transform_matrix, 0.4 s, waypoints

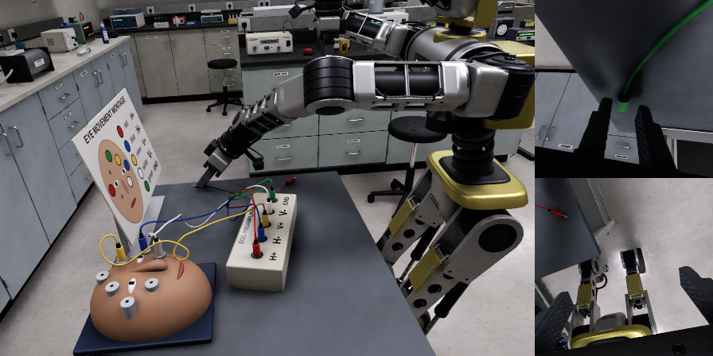R 315 -130 277, 0 0 -100, 0 -100 0, 110. L 642 38 27, 63 -14 -77, 21 98 0, 25. Base. Camera 407 880 487, 7 -88 -48, -100 -5 -5
right matrix: 1.000 -0.001 0.000 0.315 -0.001 -1.000 0.002 -0.130 0.000 -0.002 -1.000 0.277; gripper: 0.110
left matrix: -0.752 0.207 0.625 0.642 0.157 0.978 -0.136 0.038 -0.640 -0.004 -0.768 0.027; gripper: 0.025
base: 0.000 0.000 0.000

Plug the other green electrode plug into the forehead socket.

left matrix: -0.751 0.207 0.626 0.649 0.156 0.978 -0.136 0.037 -0.641 -0.004 -0.768 0.015
